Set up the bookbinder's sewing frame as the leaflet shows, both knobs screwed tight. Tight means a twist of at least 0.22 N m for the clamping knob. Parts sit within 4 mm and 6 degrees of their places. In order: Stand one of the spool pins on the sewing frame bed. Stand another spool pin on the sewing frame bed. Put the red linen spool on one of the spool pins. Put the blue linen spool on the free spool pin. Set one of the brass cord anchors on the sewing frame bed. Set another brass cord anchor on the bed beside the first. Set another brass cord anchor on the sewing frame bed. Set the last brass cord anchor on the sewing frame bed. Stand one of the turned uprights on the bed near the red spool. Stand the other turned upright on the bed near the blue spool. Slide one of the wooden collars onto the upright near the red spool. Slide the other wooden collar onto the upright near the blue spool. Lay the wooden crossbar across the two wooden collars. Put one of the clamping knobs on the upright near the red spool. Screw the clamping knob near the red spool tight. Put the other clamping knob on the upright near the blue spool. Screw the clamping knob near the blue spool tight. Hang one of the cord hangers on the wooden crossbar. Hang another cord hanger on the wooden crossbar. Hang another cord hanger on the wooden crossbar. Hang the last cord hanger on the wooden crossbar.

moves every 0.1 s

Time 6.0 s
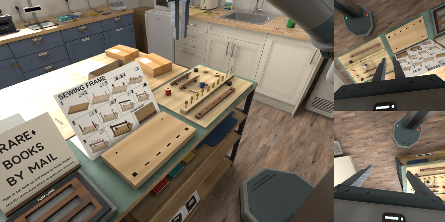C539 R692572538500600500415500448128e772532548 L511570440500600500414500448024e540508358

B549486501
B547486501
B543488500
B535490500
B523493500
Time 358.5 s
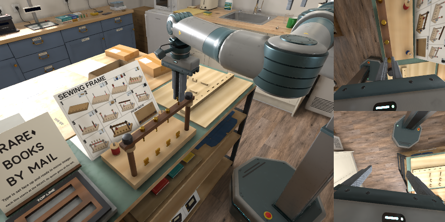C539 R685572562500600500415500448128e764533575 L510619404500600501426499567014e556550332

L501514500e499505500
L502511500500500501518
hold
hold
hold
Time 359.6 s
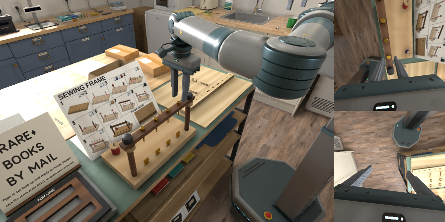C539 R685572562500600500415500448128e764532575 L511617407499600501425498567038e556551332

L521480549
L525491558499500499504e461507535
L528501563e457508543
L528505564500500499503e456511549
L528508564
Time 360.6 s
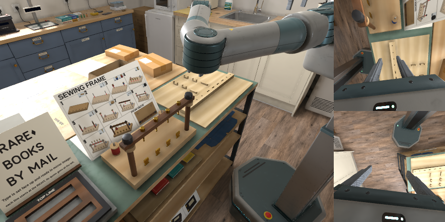C539 R685573562500600500415500448128e764533575 L533620461500600500425500567056e524558373

L527514564
L527514563500500499503e480514574
L526514560e485512571
L525512555
L520509544
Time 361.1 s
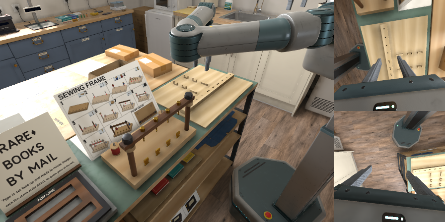C539 R685573562500600500415500448128e764533575 L544626487501600499425501567059e516564405

L515506532
L509503517
L505501507501500500504
L501499501
L500499499501500500497
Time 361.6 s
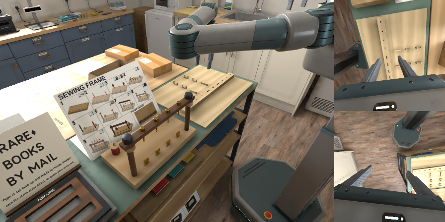C539 R685573562500600500415500448128e764533575 L547628493501600499425501567063e515566415

L500499499
hold
hold
hold
L501499499
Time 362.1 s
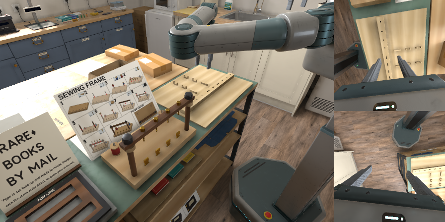C539 R685573562500600500415500448128e764533575 L547628493501600500425501567060e515566414

hold
L501499498
hold
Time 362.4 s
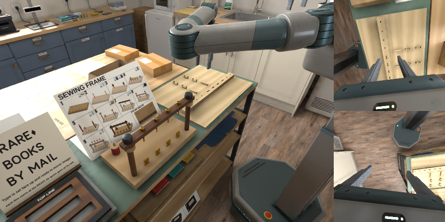C539 R685573562500600500415500448128e764533575 L547628493501600500425501567060e515566414

hold
hold
hold
hold
hold
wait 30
done
